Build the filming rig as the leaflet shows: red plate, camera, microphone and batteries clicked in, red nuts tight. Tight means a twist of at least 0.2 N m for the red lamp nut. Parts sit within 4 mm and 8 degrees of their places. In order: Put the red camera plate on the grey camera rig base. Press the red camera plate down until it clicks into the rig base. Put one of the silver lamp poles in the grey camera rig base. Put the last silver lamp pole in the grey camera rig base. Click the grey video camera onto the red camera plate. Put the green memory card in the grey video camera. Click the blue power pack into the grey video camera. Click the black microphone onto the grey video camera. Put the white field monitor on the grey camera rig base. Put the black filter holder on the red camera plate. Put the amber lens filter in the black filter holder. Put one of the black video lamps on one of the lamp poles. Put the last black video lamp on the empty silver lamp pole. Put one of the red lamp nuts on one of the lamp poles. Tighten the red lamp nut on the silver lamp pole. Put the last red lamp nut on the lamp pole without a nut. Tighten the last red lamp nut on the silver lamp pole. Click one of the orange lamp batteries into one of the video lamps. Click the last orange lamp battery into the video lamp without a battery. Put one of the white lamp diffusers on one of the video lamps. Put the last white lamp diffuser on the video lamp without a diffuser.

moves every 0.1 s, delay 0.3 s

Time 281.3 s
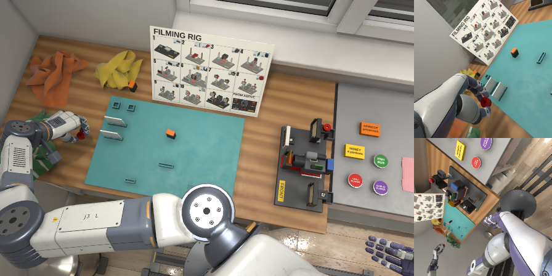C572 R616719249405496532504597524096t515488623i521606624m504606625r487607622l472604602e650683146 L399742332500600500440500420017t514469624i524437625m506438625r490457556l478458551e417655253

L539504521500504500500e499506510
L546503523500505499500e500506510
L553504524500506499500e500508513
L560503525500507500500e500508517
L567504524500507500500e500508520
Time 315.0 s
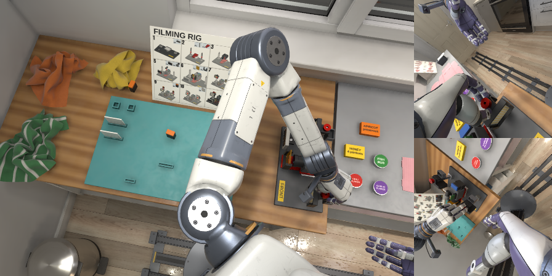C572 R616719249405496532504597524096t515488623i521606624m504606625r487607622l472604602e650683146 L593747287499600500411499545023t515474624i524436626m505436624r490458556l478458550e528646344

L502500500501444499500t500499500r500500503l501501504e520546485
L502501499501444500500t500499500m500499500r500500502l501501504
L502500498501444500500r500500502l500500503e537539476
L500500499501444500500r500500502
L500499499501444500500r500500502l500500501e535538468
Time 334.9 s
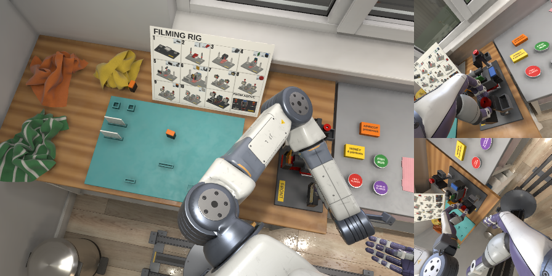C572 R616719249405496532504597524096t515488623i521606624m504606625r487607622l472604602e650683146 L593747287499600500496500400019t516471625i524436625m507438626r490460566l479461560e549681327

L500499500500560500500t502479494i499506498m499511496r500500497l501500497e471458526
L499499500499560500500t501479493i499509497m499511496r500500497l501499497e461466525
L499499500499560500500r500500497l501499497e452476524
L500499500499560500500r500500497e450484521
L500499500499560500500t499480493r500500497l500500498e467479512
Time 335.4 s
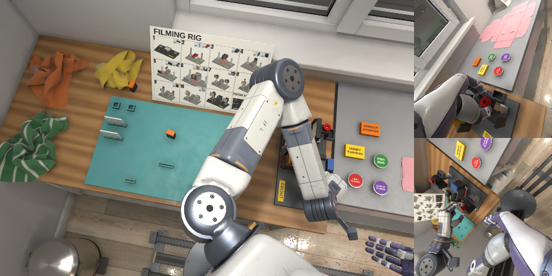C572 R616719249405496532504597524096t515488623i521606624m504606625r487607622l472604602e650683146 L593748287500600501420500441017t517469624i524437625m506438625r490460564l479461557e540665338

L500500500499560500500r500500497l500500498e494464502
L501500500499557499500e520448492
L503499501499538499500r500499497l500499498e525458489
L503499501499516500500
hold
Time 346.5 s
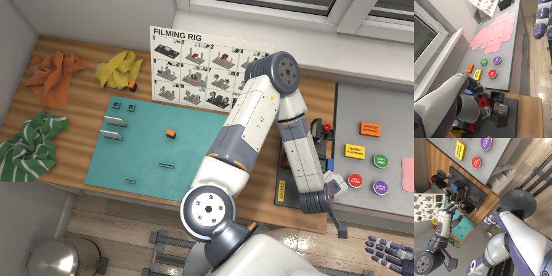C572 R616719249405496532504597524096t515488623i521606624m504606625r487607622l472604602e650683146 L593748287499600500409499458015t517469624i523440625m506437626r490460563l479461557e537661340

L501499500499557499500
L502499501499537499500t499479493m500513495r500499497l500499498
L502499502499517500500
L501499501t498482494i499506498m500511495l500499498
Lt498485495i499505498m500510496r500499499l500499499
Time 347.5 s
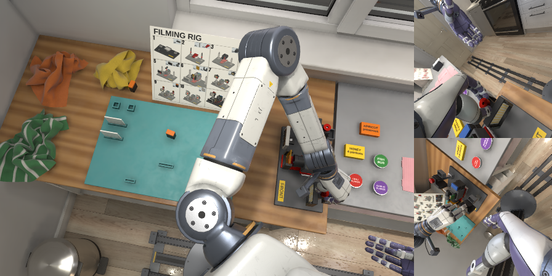C572 R616719249405496532504597524096t515488623i521606624m504606625r487607622l472604602e650683146 L592747287500600500418500557016t517469625i523440625m506437626r490458557l478459551e532641342

L498500500500488500500t500504499i500495499m500495499e479523510
Re500500500 L498501499500473500500t499509499i500489500m500491499r500501502l500500502e467545513
L499501500500458500500i500491500m500493499r500499505l501501505
L500500500500447500500t499505500m500496500r500500505e477563503
L501500501500445499500t499501500
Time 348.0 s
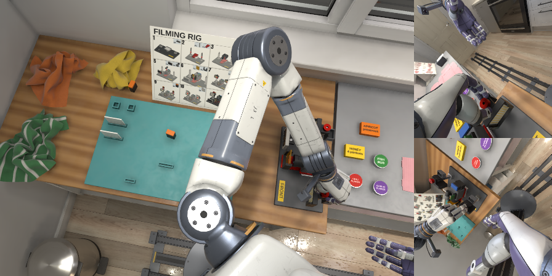C572 R616719249405496532504597524096t515488623i521606624m504606625r487607622l472604602e650683146 L592747287500600500412500547024t516473624i524436625m506432626r490459557l478460551e528644343

L502500500501444499500m500501500r500500502l500500502e517547487
L502500500501444500500r500500502
L502499499501444500500l500500502e536540476
L500500499501444500500r499500502l500500502
L500500499501444500500r499500502e534539469
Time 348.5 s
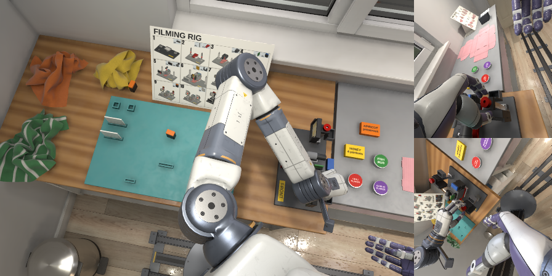C572 R616719249405496532504597524096t515488623i521606624m504606625r487607622l472604602e650683146 L592747287500600499407499464037t515479624i523428625m507427625r491459563l479461557e521671344

L499501499501444500500e535528470
L500500499501444500500r500500501e542506474
L501500499501446501500e547482480
L502499499501461501500l501500501e537477487
L501499500501480501500
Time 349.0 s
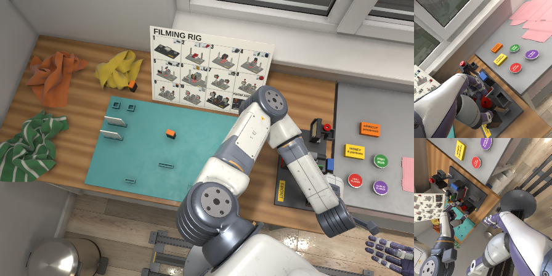C572 R616719249405496532504597524096t515488623i521606624m504606625r487607622l472604602e650683146 L592747287500600499473499404036t515479624i523428625m507428625r490460565l478461559e536689332

hold
L499500501500499500500
hold
L501500499t500496500i500504500m500505500
L502501499500501500500
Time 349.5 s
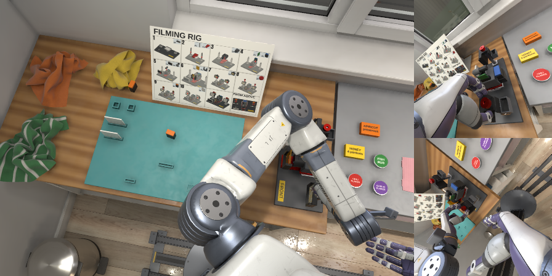C572 R616719249405496532504597524096t515488623i521606624m504606625r487607622l472604602e650683146 L592747287500600500517500401036t515479624i523428625m507428625r490460566l479461560e549683326

L502501499t500496500i500504500m500505500
L501501500500502500500t500496500i500504500m500505500
L500500500500504500500i500504500m500505500
L500499500500507500500t500497500i500504500m500505500
L500499500500512500500t500496500i500504500m500505500
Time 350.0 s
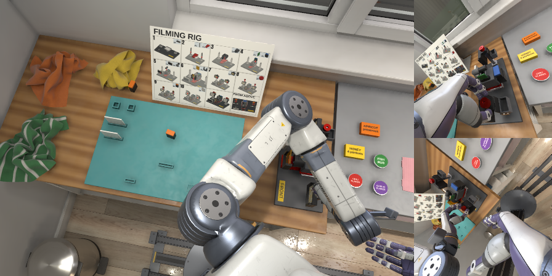C572 R616719249405496532504597524096t515488623i521606624m504606625r487607622l472604602e650683146 L593747287500600500516500401028t515475624i523432625m506433625r490460566l479461560e550683326

L501499501500522500500t500499500i500504500m500501500e497484509
L500500500500532500500t500501500i500504500
L500500500500537500500t500494498i500502499m500504498l500500499
L499500500500537500500t501486496i499504498m499507497r500500497l500500497e489475516
L500500500500538500500t501481495i499505498m499509497
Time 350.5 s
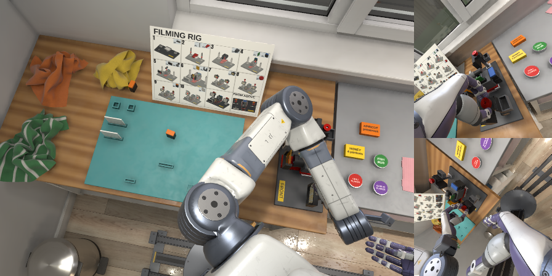C572 R616719249405496532504597524096t515488623i521606624m504606625r487607622l472604602e650683146 L593747287500600500493500400021t515473625i524437625m506438626r490460566l479461560e549680328

L500499500499536500500t500486497m500507498r500500497l501500497e485473516
L500499500499533500500m500508497r500500497l501499498
L500500500499530500500t499488497l501499498
L500500499500529500500r500500497l500500498e485481511
L500500500500527499500l500500498
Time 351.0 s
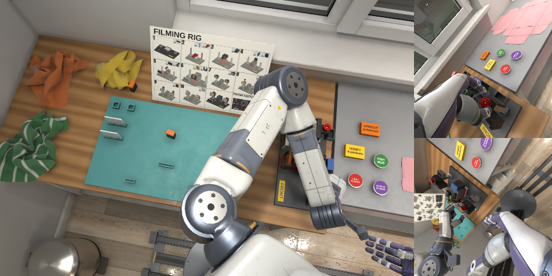C572 R616719249405496532504597524096t515488623i521606624m504606625r487607622l472604602e650683146 L593747287499600500437500422017t516470624i523438625m506438626r490460563l479461556e544669335

L499500500500528499500r500499497l500500498e480486511
L500500500499528500500e474493512
L500499500499528500500r500499498l500499498e472497511
L500499501499527500500t499487496r500499498e473497510
L500500501500527500500e478495508
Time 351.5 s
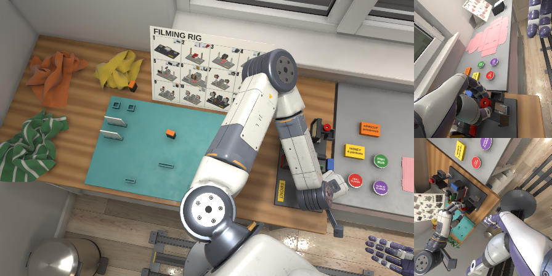C572 R616719249405496532504597524096t515488623i521606624m504606625r487607622l472604602e650683146 L593747287500600500407500464017t516470624i523438625m506439625r490459558l479460553e533659342

L500500501500528500500r500499499l500499499e483493505
L500499500500528500500i499506498r499499499
L500499500500528500500e493485503
L500500499499528500500t499488496m500507497
L501500500499528500500
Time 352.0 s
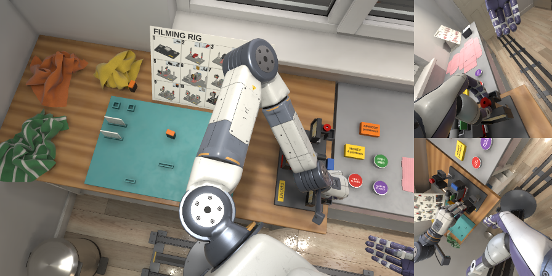C572 R616719249405496532504597524096t515488623i521606624m504606625r487607622l472604602e650683146 L593747287499600501400499510017t516470624i523438625m506439626r490458556l478458551e524656345

L500500500499528500500
L500500500500524500500
L500499500500514500500
L500500500500505500500
hold
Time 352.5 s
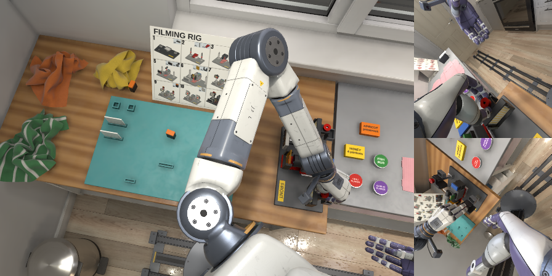C572 R616719249405496532504597524096t515488623i521606624m504606625r487607622l472604602e650683146 L593748287500600500413500550017t516471624i523438625m506439625r489458556l478458551e528646344

hold
hold
hold
L500499500500499500500t499492498i500503499m500504498
L499499500500497500500t500499500i500501500m500501500
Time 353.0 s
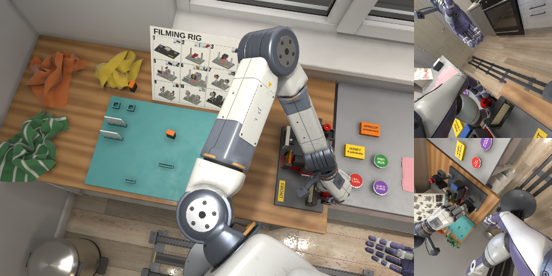C572 R616719249405496532504597524096t515488623i521606624m504606625r487607622l472604602e650683146 L592748287500600500417500556017t516471624i523438625m506439625r489458556l478458551e532641342

L499499500500493500500t500502500i500498500m500498500
L499500500500486500500t500504500i500496500m500496500
Re500499500 L499500500500471500500t500507500i500492500m500489500r500501501l500501501e471542511
L499501500500456500500t500507500i500492500m500490500r501503503l500500503
L499500500500446500500t500504500m500494499r500502506l500501504e482561501
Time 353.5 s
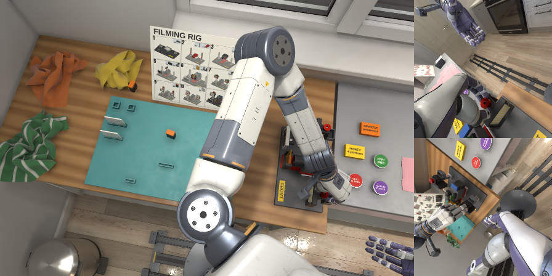C572 R616719249405496532504597524096t515488623i521606624m504606625r487607622l472604602e650683146 L593747287500600500414500551021t515473624i524437625m506437626r489458556l478458551e530643343

L500500501500443500500t500501500r500501505l501502506
L502499500501444499500e520545486
L502500499501445500500r500500502l500500502
L501500498501444500500r500500502l500500502e536540476
L500500499501444500500r500500502
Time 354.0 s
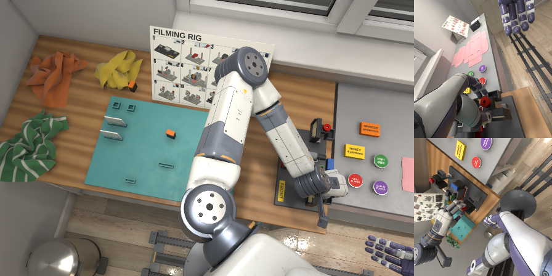C572 R616719249405496532504597524096t515488623i521606624m504606625r487607622l472604602e650683146 L592747287499600499403499478036t515479624i524428625m506428625r490460562l478460557e521666345

L500500499501444500500r500500502e534538469
L500501499501444501500r500500502e537524470
L500501499501444501500e541504474
L501500499501447501500e543485480
L501499500501465500500e530483488
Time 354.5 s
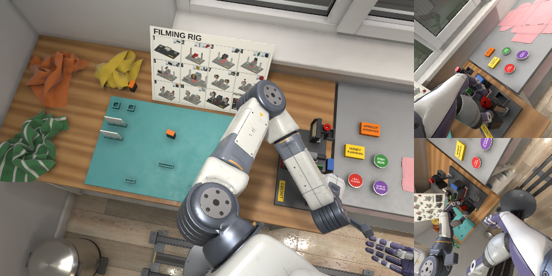C572 R616719249405496532504597524096t515488623i521606624m504606625r487607622l472604602e650683146 L592747287500600499459499409036t515479624i524428625m506428625r490460565l478460559e535686334

hold
hold
hold
Ll501501500
hold
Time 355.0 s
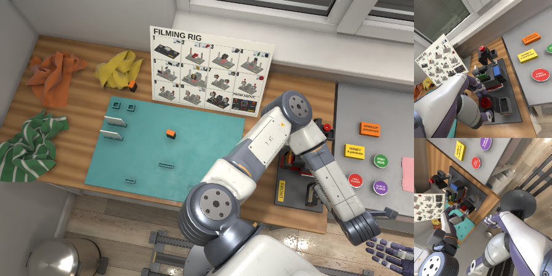C572 R616719249405496532504597524096t515488623i521606624m504606625r487607622l472604602e650683146 L592747287500600500516500401036t515479624i524428625m506428625r490460566l478460559e549684326

hold
hold
L500501500500499500500
hold
hold
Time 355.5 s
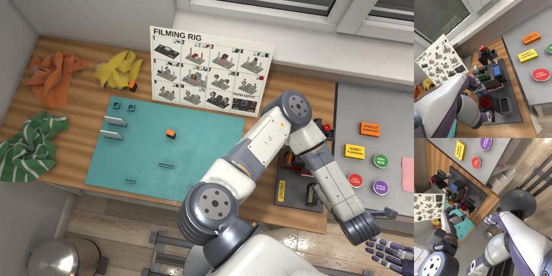C572 R616719249405496532504597524096t515488623i521606624m504606625r487607622l472604602e650683146 L592747287500600500516500401036t515479624i524428625m506428625r490460566l479461559e549683326

hold
L500500500500501500500t500496500i500503500m500504500
L501500500
L501500500500502500500t500496500i500503500
L501500500500503500500t500497500i500503500m500504500
L500500500500506500500t499497501i500503501m500504501
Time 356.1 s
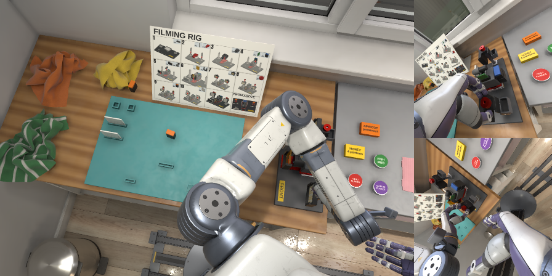C572 R616719249405496532504597524096t515488623i521606624m504606625r487607622l472604602e650683146 L592748287500600500516500401033t515477624i524430625m506430625r490460566l479461559e549684326

L500500500500510500500t499497500i500503500
L500500500500519500500t500496500i500504500m500504500
L500500500500529500500t500495500i500505500m500505500e496480511
L500500500500532500500m500505500
L500500500500532500500t500499500i500501500m500501500
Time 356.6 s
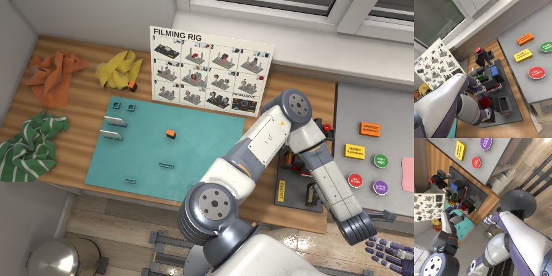C572 R616719249405496532504597524096t515488623i521606624m504606625r487607622l472604602e650683146 L593748287500600500506500400023t515472625i524434625m506435626r490460566l479461559e549682327

L500500500500530500500t500492497i499503498m500503498r500499499e490481513
L500500500500530500500t501484495i499506498m500506497r500500497l500500498
L500500500500530500500t501479493i499510497m500509496l501500497e488477514
L500499500500530500500r500500497
L500499500499530500500m500510496r500500497l501499497
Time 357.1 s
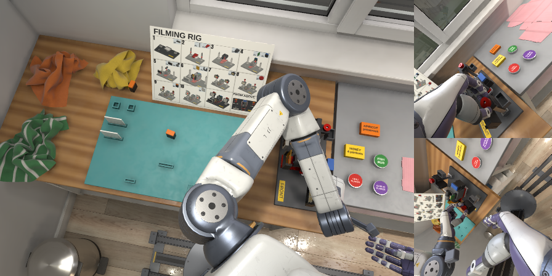C572 R616719249405496532504597524096t515488623i521606624m504606625r487607622l472604602e650683146 L593748287500600500451500413018t516470624i524437625m506438625r490460565l479461559e545671334

L500500500499530500500i498510497r500500497e483478513
L500499500500530500500t500487496i498507498m499507497r500500497l500500498
L500499500500530500500r500499497l500500498e478486512
L500499500499529500500l500500498e472493513
L499499501499529500500t500485496r500499498l500499498e470496512
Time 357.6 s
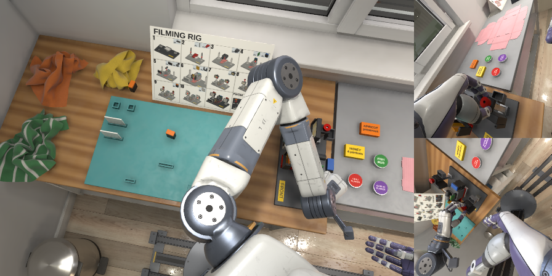C572 R616719249405496532504597524096t515488623i521606624m504606625r487607622l472604602e650683146 L593748287500600500418500443017t516469624i524438625m507438625r490460561l479460555e539663338

L499499501500530499500t500483495i499508498m500508497r500499498e472494511
L500499501500530499500t500481494i499509497l500499499e475494509
L500499500500530500500t500480493i499510497m500509496r500499499l500499499e482491506
L500499499499530500500r499499499e487489504
L501500499499530500500i498510497l500499499
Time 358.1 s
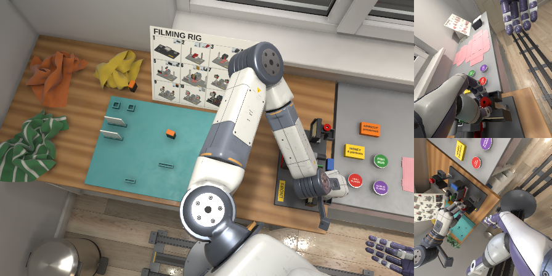C572 R616719249405496532504597524096t515488623i521606624m504606625r487607622l472604602e650683146 L592748287500600501401500489017t516469624i524437625m506438625r490459557l479460552e528659344

L501500499499529500500
L501499500500530500500t501483494i498509497r500499499
L500499500500528500500
L500499500500519500500
Lt501482494
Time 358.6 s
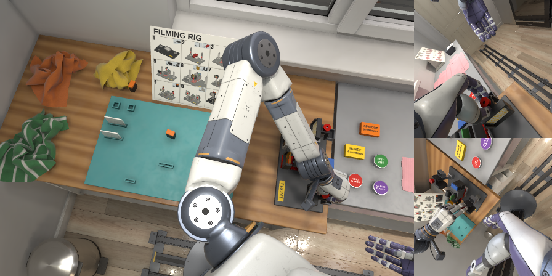C572 R616719249405496532504597524096t515488623i521606624m504606625r487607622l472604602e650682146 L592748287500600500407500537016t515469624i524437625m506438625r490458556l478458551e524651345

Lt500485495i499508497m500507497
Lt500487496i499507498m500506498
hold
hold
hold
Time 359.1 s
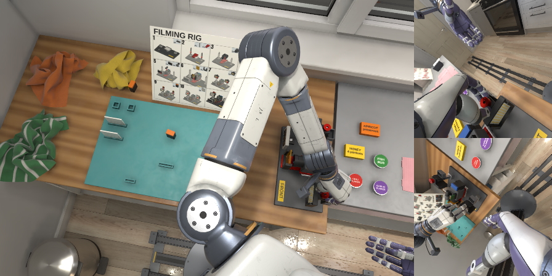C572 R616719249405496532504597524096t515488623i521606624m504606625r487607622l472604602e650682146 L592748287500600500417500556017t515469624i524438625m506438625r490457556l478458551e532641342

L500499500
hold
hold
L499499500t500489497i499506498m500505498
L499498500500498500500t500496499i500502499m500502499
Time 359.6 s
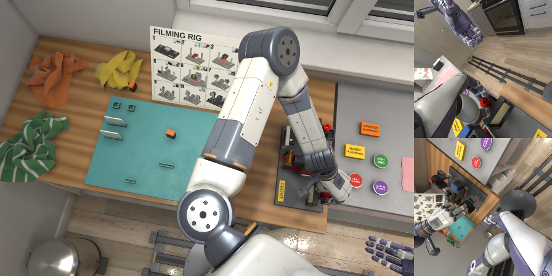C572 R616719249405496532504597524096t515488623i521606624m504606625r487607622l472604602e650682146 L592748287500600500417500556017t515469624i524437625m506438625r490457556l478458551e532641342

L500499499500493500500t500501500i500499500m500499500
L500500499500485500500t500503500i500497500m500497500
L499500499500471500500t500504500i500495500m500495500
L499500501500456500500t500509500i500491500m500491500r500501502l500501501e468558509
L499500501500446500500t500507500i500493500r500502506l501502505
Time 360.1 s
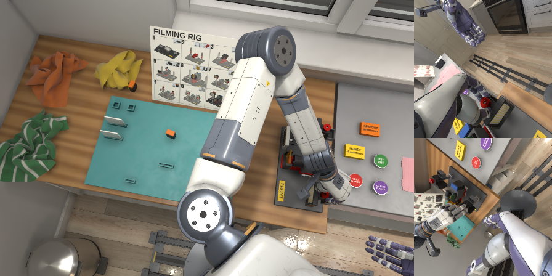C572 R616719249405496532504597524096t515488623i521606624m504606625r487607622l472604602e650682146 L592747287500600500414500551020t515471624i524436625m506437626r490457556l478458551e530642343

L500500501500444500500t500504500r500501504l500502504e502552493
L500499500501444500500m501499500r500501507l501501506
L501500499501444500500e531541481
L501500498501443500500r500501505l501500504
L501501499501444500500r500500502e536540472
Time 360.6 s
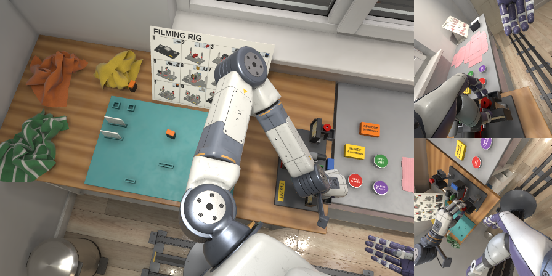C572 R616719249405496532504597524096t515488623i521606624m504606625r487607622l472604602e650683146 L592747287499600499405499470037t515479624i524427625m506427626r490459561l478460555e522670344

L500501499501444500500
L500501499501445501500e537524470
L500501498501444501500e542505473
L502499499501448501500e544483480
L502500499501465500500e530483488
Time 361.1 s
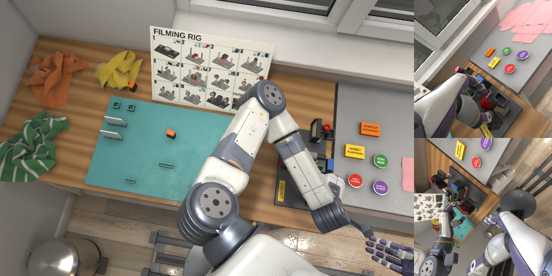C572 R616719249405496532504597524096t515488623i521606624m504606625r487607622l472604602e650683146 L592747287500600499459499409037t515479624i524427625m507427626r490460566l479460559e535685334

hold
hold
hold
hold
hold
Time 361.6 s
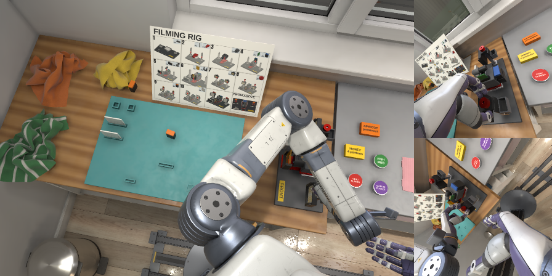C572 R616719249405496532504597524096t515488623i521606624m504606625r487607622l472604602e650683146 L593747287501600500517500401037t515479624i524427625m507427626r490460566l479460559e549684326

hold
hold
L500501500
hold
hold
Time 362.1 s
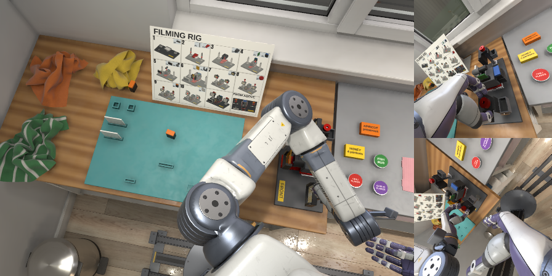C572 R616719249405496532504597524096t515488623i521606624m504606625r487607622l472604602e650683146 L592747287500600500516500401037t515479624i524427625m507427626r490460566l479460559e550683326

hold
Lt500495500i499505500m500506500
hold
L500500500500502500500t500495500i500505500m500506500
L500500500500503500500t500496500i500505500m500506500
L500500501500506500500t500496500i500504500m500506500
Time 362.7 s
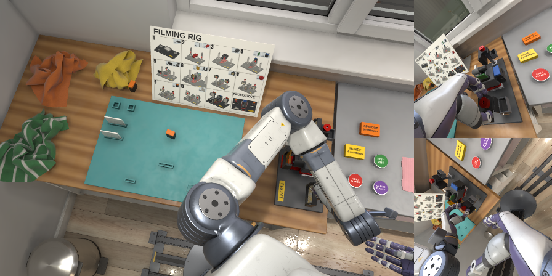C572 R616719249405496532504597524096t515488623i521606624m504606625r487607622l472604602e650683146 L592748287500600500516500401035t515478624i524428625m507429626r490460566l479460559e550683326

L500500501500510500500t500496500i500505500m500506500
L500500501500519500500t500501500i500505500m500501499
L500500500500529500500t500501500i500505500e496480511
L500500499500533500500i500505500
L500499499500532500500t500490498i499502499m499505499
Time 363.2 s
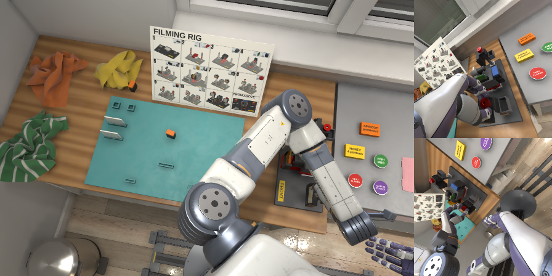C572 R616719249405496532504597524096t515488623i521606624m504606625r487607622l472604602e650683146 L592748287500600500509500400021t515472625i524436625m507437626r490460566l479460559e549682327

L500500499500530500500t501483496i499503498m499508498r500500497l500500497
L500500500500529500500t501483495i499503498m499508497e489479514
L500500501500529500500t500485496i499505499m500509497r500500497
L500499501500530500500i499506498r500500497l501499498
L499499500499530500500t498487496m500510496l501499498e484478513
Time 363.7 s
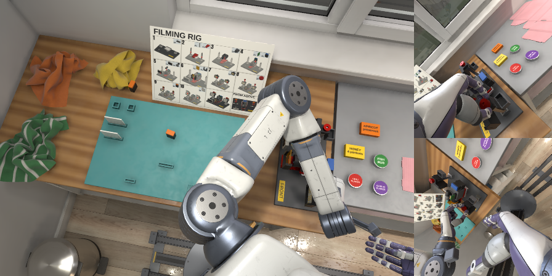C572 R616719249405496532504597524096t515488623i521606624m504606625r487607622l472604602e650683146 L593748287500600500460500408018t516471624i523440625m506438626r490460565l479460559e546673332

L499499500499530500500t498485496i499506498m500511496r500500497l501499498
L500500501500530500500t499482494i499507498m500511495r500500497l500500498
L500500500500530500500t499480494m500512495l500500498e479485512
L499500500499530500500r500499497l500500498e473492512
L499499500499530500500t498480493l500499498e470496512
